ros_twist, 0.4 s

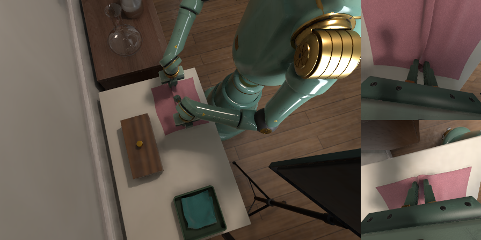R 405 65 834, 0 0 -100, -95 -32 1, 15. L 331 268 834, 1 0 -100, -95 -31 -1, 14. Base. Camera 351 517 1738, 1 -28 -96, -100 -4 0

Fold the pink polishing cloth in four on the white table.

right_twist: {linear: {x: 0.002, y: 0.000, z: 0.000}, angular: {x: 0.00, y: -0.01, z: -0.01}}
right_gripper: {position: 0.009}
left_twist: {linear: {x: 0.002, y: 0.000, z: 0.000}, angular: {x: 0.00, y: 0.02, z: 0.00}}
left_gripper: {position: 0.009}
cmd_vel: {linear: {x: 0.000, y: 0.000}, angular: {z: 0.000}}
